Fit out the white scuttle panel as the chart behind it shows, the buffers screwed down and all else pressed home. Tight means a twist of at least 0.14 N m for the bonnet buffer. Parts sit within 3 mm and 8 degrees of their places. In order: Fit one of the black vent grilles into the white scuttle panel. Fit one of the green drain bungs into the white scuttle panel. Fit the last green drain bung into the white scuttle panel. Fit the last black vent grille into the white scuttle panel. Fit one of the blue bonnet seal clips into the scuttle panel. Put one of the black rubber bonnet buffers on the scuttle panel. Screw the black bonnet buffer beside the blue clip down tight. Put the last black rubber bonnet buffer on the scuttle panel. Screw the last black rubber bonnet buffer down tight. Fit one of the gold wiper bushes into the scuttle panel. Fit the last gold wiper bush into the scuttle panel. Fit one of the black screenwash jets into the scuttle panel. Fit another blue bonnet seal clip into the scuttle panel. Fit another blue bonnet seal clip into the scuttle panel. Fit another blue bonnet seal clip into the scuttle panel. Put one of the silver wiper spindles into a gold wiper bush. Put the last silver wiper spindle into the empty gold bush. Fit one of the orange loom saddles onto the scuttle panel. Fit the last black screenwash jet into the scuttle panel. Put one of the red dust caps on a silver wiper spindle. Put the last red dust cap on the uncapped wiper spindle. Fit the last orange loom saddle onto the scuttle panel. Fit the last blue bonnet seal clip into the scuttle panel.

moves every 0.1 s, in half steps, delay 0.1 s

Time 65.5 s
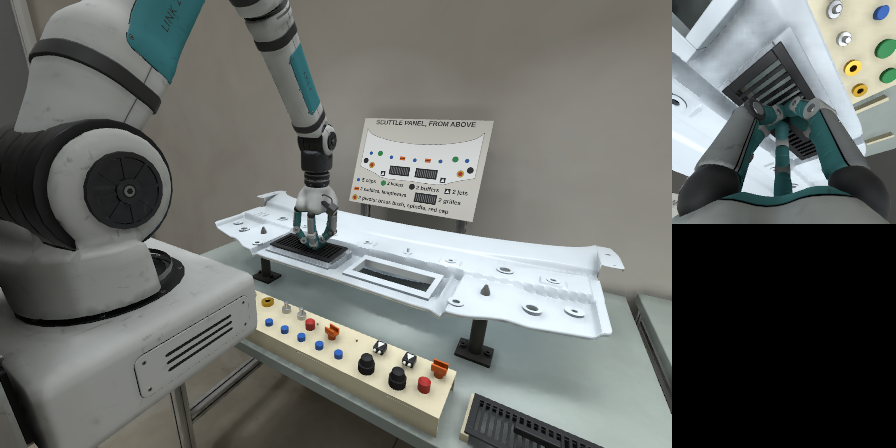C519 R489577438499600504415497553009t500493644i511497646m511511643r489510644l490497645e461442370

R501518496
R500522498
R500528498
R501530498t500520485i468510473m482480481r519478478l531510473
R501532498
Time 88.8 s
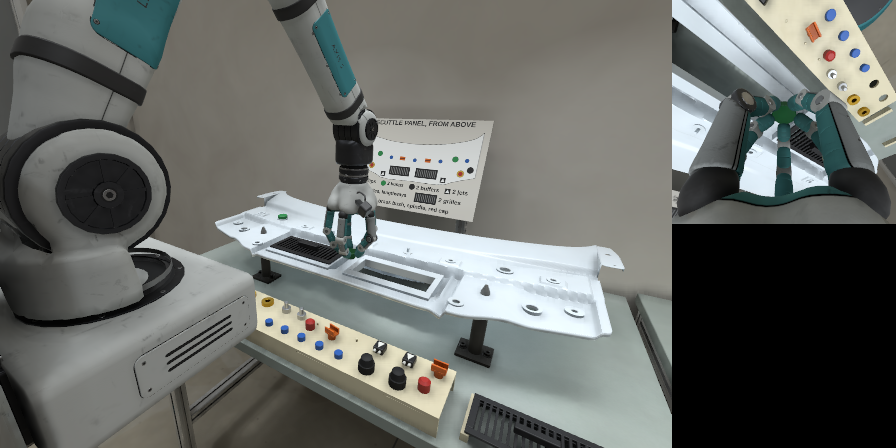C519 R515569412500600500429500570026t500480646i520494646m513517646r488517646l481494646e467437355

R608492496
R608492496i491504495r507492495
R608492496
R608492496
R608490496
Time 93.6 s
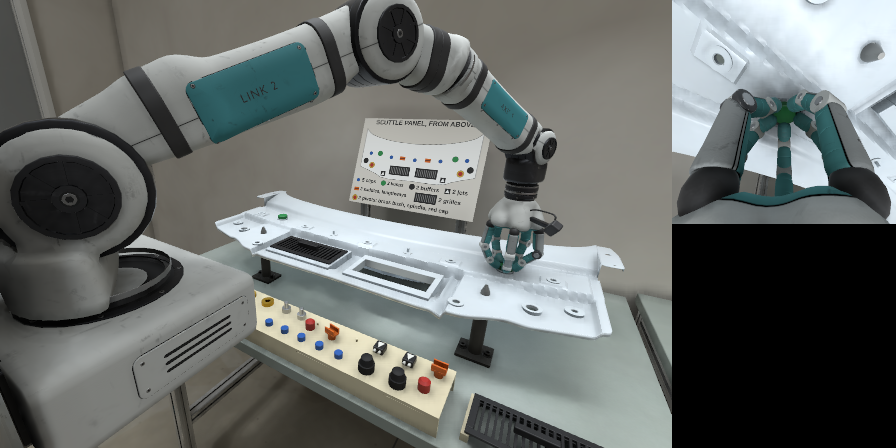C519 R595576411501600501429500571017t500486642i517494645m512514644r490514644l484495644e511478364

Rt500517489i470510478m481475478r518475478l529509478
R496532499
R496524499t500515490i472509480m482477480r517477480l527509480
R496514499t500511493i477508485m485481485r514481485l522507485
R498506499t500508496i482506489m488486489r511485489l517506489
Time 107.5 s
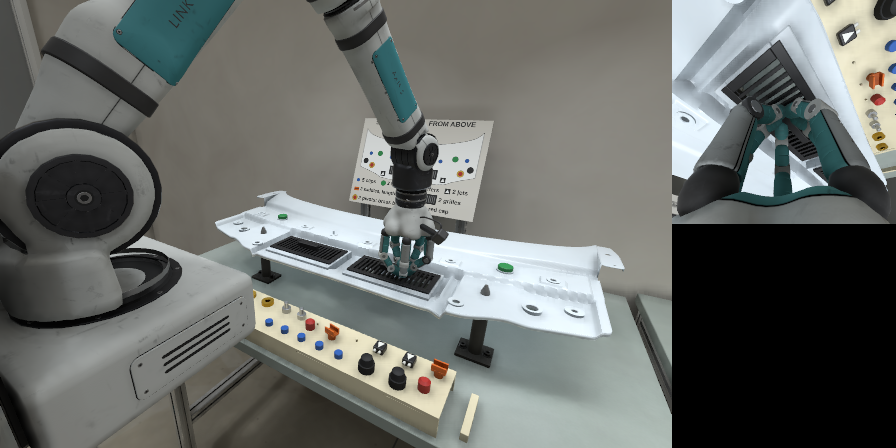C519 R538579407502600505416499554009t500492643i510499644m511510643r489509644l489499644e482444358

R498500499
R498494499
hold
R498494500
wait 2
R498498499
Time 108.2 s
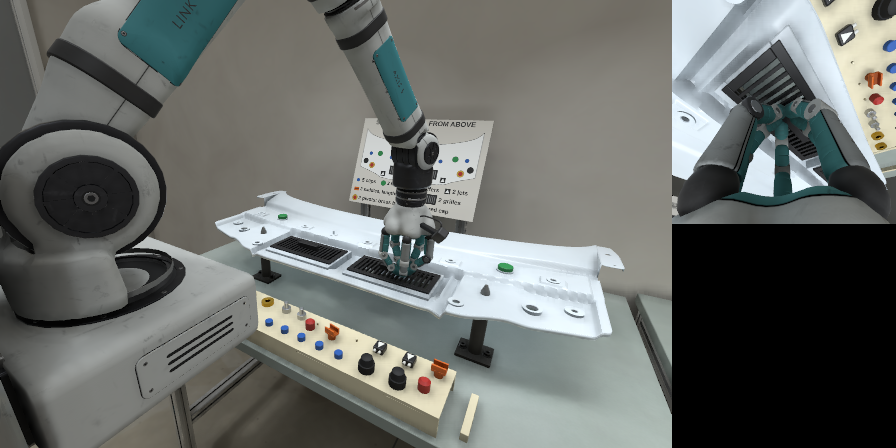C519 R538579407502600504416499554009t500492643i510499645m511509643r489509644l489499645e481444358

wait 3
R500498498
hold
hold
Ri470508474m480480479r521478477l530508474
Rt500514491i478506483m484485486r516484485l522506483
Rt500504498i494502496m494495497r506495497l506502496
Rt500499500i502500500m498500500r502500500l498500500
Ri503500500m498500500r502500500l497500500
Rt500500499m498500499r503500499
Rt500500499i502500500m498501499r502500499l498500500
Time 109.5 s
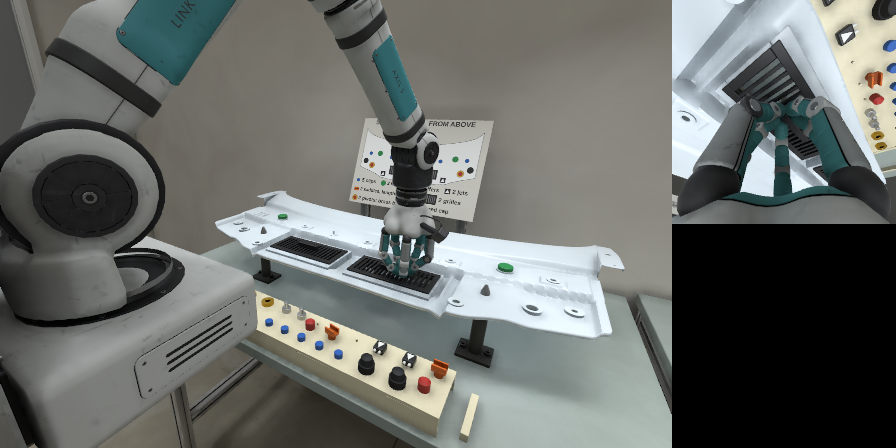C519 R538578407501600504416499554013t500490644i514497645m512511645r488511646l486497645e481444358

Rt500497500i504500500m499502499r501502499l496500500
Rt500489501i509497501m502508500r498508500l491497501
Rt500487502i511496501m504514501r496513500l489496501
Rt500489502i509496501m506516502r495514501
Ri506496501m504509502r497508501l495497501
Rt500497501i504497501m501501501r500501501
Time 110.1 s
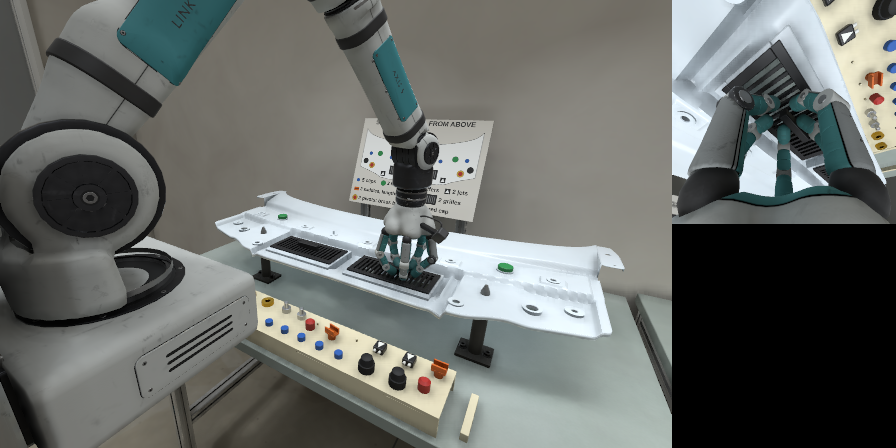C519 R538578407501600504416499554039t500476646i523494645m517525646r484524645l475494646e481444358

R500496498m500499501r500500501
R498486499i501499501m498496500r502497500l500499500
R498472499t500502500i498501500m498496500r502496500l502500500
R495458495500498500500t500504500i496501500m498496500l504501500
R489454488i496501500m498496500r502496500l504501500
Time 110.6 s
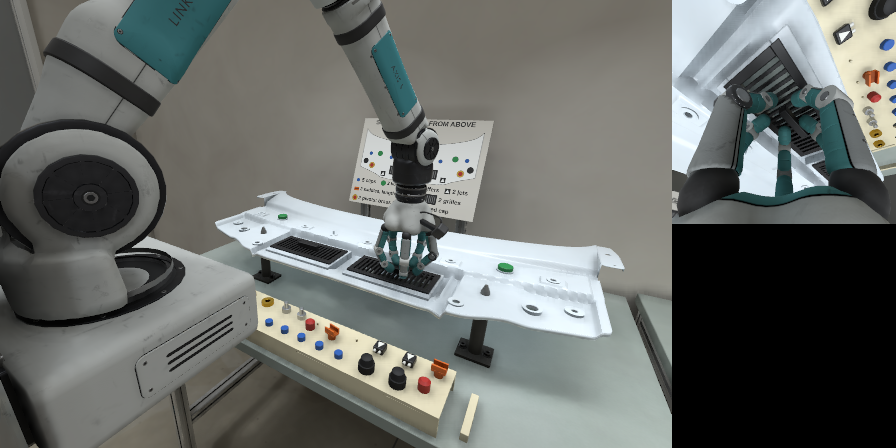C519 R538574407502600504416499554036t500475646i525492646m516522646r485522646l475492646e478442356

R473468476498496500500i496501500m498496500r502496500l504501500
R458486463496494501500i499500500m499499500r500499500l501500500
R442500450496492501500t500508496i489504494m493491494r507491494l512504494
R434512440496490501500t500501500i499500500m499499500r501499500l501500500
R431526437496490501500t500502500i497501499m498497499r502497499l504501499
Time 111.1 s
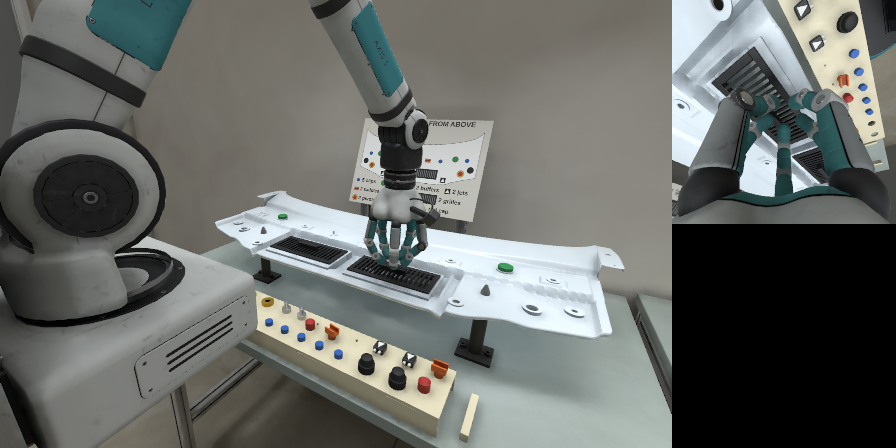C519 R527570398501600502413500549021t500482645i517495644m511516644r489515644l483495644e469435349

R433538438496490501500t500506497i491503496m495493496r505493496l508503496
R438550441499490502500t500497501i503499502m501501502r499502502l497499502
R445558446500490502500r497504503
R455556453500490500500t500494503
R464550462500492500500
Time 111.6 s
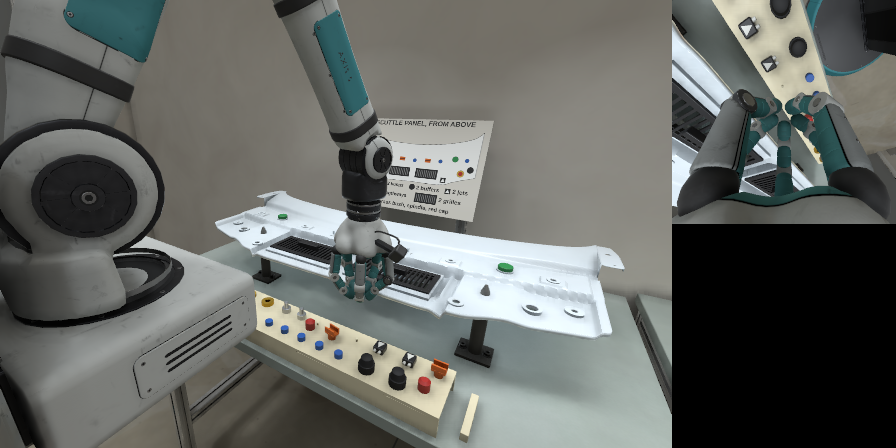C519 R510583382500600500408500540024t500479646i519494646m511516646r489516646l482494646e468434347

R470540470500494500500
R478530477500496500500
R486520485
R491514490500498500500
R495510495
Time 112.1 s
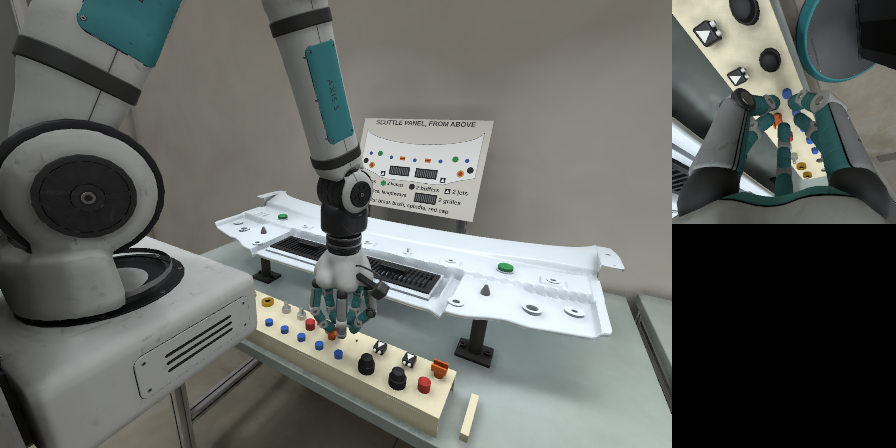C519 R503592376500600500407500536027t500478647i520493647m512517647r487518647l480494647e472436350

R494508500
R494508501
R496508501
R500504500
hold
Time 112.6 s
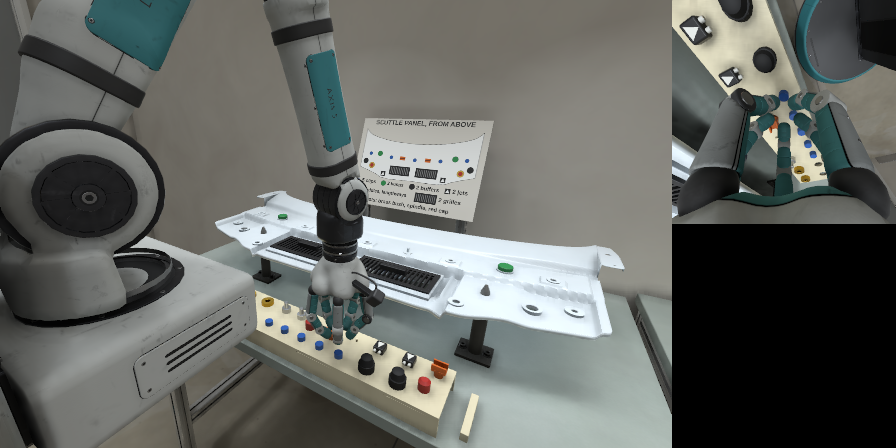C519 R502594376500600500406500535027t500478647i520493647m512517647r487518647l480494647e473437352

hold
R500500498
R500506498
R500514498
R500528498
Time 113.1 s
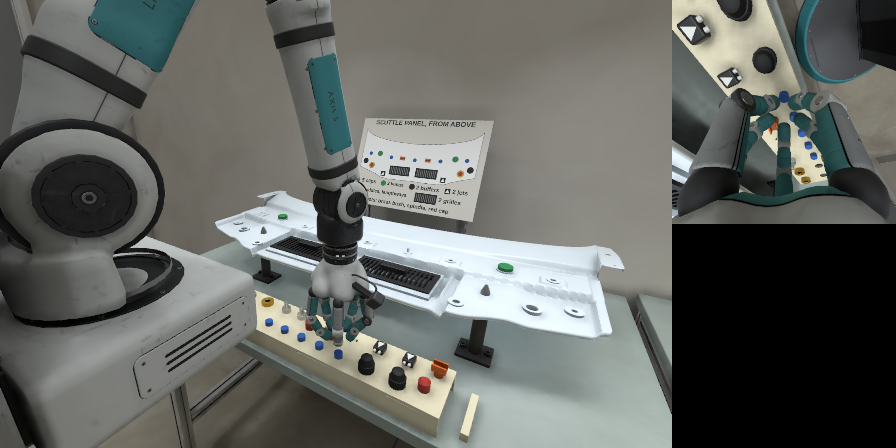C519 R502596376500600500406500535027t500478647i520493647m512517647r487518647l480494647e474438353

R500538500
R500536500
R500530498
R499520496500500500500
R500512498
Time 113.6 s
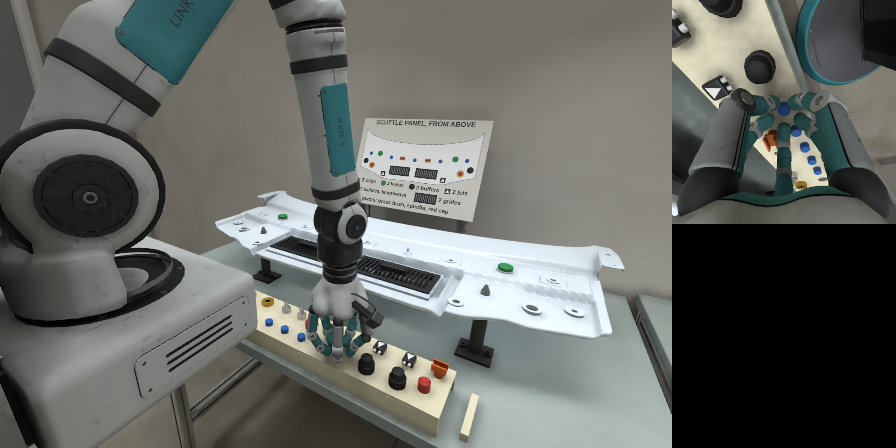C519 R502605376500600500406500535027t500478647i520493647m512517647r487518647l480494647e481444359

R500506498
hold
hold
Rt500502500i498501500m499498500r501498500l502501500
Rt500505500i495502500m497496500r503496500l505502500
Rt500505500m497496500
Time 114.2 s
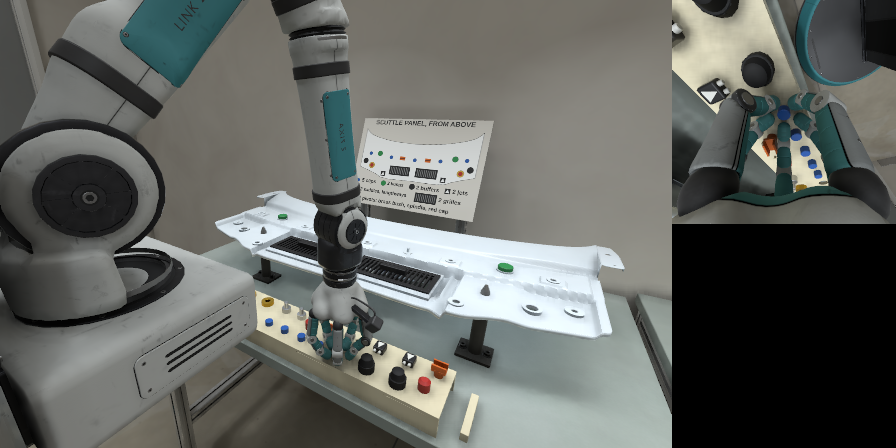C519 R502606376500600500406500535023t500480647i519494647m511516647r488516647l482494647e482445359

Rt500505500i495502500m497495500r503495500l506502500
Rt500505500i495502500m497495500r503495500l506502500
Rt500505500i495502500m496495500r503495500l506502500
Rt500500499i499500499m499499499r503497499l501500499
Rt500505497i493502496m495493495r504495496l508502495
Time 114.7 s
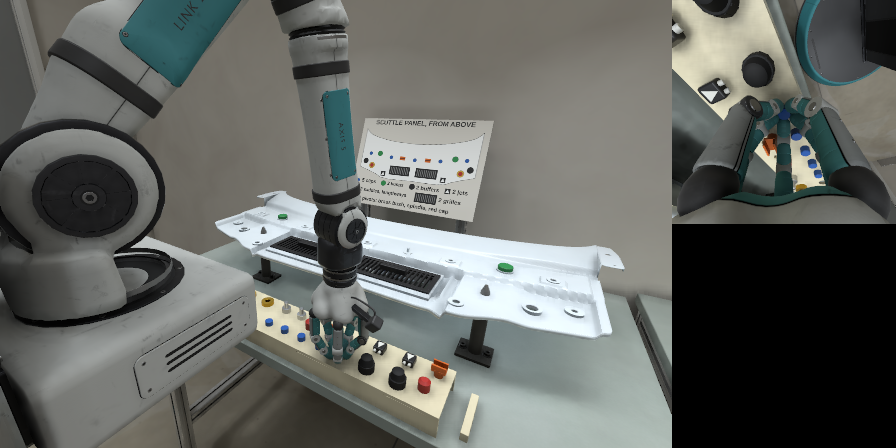C519 R502606376500600500406500535014t500485648i515496648m509512648r491512648l486496649e482445359

Rt500509494i487504492m492489491r508490492l514504491
Rt500512493i483505490m489486489r510487490l517506489
Rr509488491
Rt500511494
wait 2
R500486498
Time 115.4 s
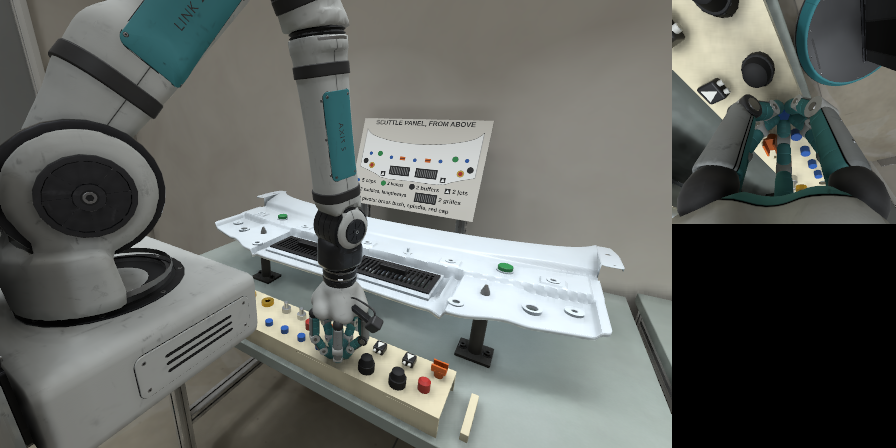C519 R502606376500600500406500535011t500486646i514496647m508511647r492511646l487496647e482445359

R500472498
R502450500
R509432502
R529424507
R549424515
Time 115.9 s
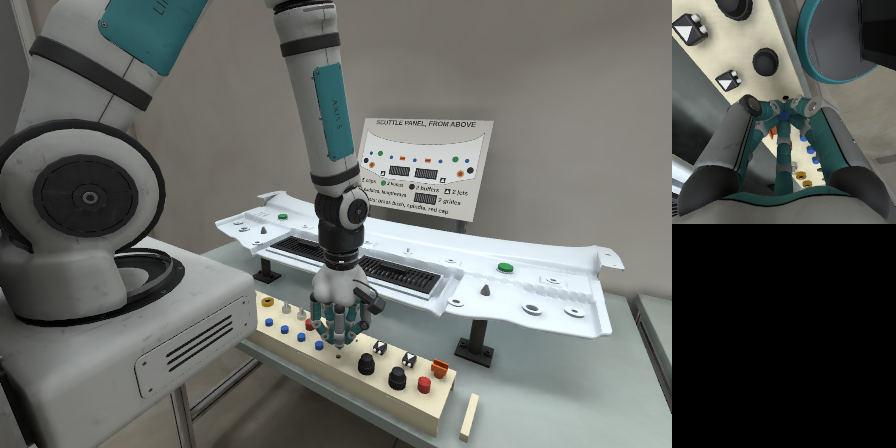C519 R504594377500600500406500535011t500486646i514496647m508511647r492511646l487496647e472437350

R563424519
R569424522
R576426522
R581434521
R588448521
